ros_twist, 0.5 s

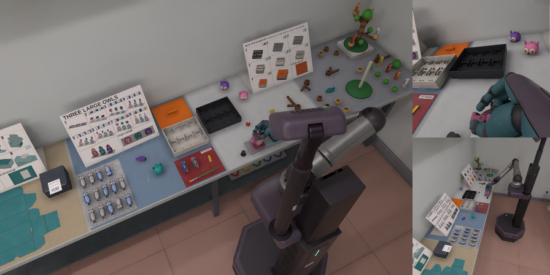R 453 -49 91, 6 76 -65, 100 -7 1, 7, tips 15 31 125, 15 62 125, 6 44 74, -10 40 66, -21 39 59. Base. Camera -402 560 1526, 54 -21 -81, -43 -90 -5

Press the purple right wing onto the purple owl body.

twist: {linear: {x: 0.027, y: 0.083, z: 0.056}, angular: {x: -0.13, y: -0.26, z: 0.26}}
gripper: {position: 0.009}
thumb: {thumb_x: 0.000, thumb_y: -0.004, thumb_z: 0.000}
index: {index_x: -0.001, index_y: 0.005, index_z: 0.000}
middle: {middle_x: 0.000, middle_y: 0.000, middle_z: 0.000}
ring: {ring_x: 0.000, ring_y: 0.000, ring_z: 0.000}
little: {little_x: 0.000, little_y: 0.000, little_z: 0.000}
cmd_vel: {linear: {x: 0.000, y: 0.000}, angular: {z: 0.000}}
